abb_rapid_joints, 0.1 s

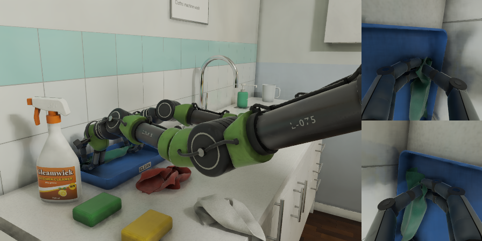R joints -6 51 46 13 -28 156, 912 -131 26, 51 0 -86, -81 -31 -49, 0, tips 0 -5 141, 12 7 144, -12 8 145. L joints -13 56 37 -29 -25 -150, 916 63 27, 52 0 -86, 86 -3 52, 0, tips 0 7 142, 12 -9 145, -12 -10 144. Torso joints 554. Base. Camera 186 624 381, 53 -81 -24, -84 -55 1
T_ROB_R: MoveAbsJ [-5.9,50.9,46.5,13.4,-27.9,156.1], vmax, fine, tool0;
T_ROB_R: g_MoveTo 0.0;
T_ROB_R: Set_thumb [0.0,-4.8,141.3];
T_ROB_R: Set_index [11.5,6.8,144.1];
T_ROB_R: Set_middle [-11.5,7.7,144.7];
T_ROB_L: MoveAbsJ [-13.4,55.7,37.0,-29.3,-24.6,-149.9], vmax, fine, tool0;
T_ROB_L: g_MoveTo 0.0;
T_ROB_L: Set_thumb [0.0,6.9,141.9];
T_ROB_L: Set_index [11.5,-9.4,144.6];
T_ROB_L: Set_middle [-11.5,-9.7,144.2];
Set_torso [554.4];
Set_base [0.0,0.0,0.0];

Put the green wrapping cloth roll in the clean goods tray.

T_ROB_R: MoveAbsJ [-5.9,51.5,45.3,13.6,-27.3,155.9], vmax, fine, tool0;
T_ROB_R: Set_thumb [0.0,10.0,133.4];
T_ROB_R: Set_index [11.5,-6.2,138.0];
T_ROB_R: Set_middle [-11.5,-5.2,138.2];
T_ROB_L: MoveAbsJ [-13.3,56.2,36.0,-29.7,-24.2,-149.4], vmax, fine, tool0;
T_ROB_L: Set_thumb [0.0,-8.6,133.8];
T_ROB_L: Set_index [11.5,4.2,138.6];
T_ROB_L: Set_middle [-11.5,2.8,138.5];
Set_base [0.2,0.1,0.0];
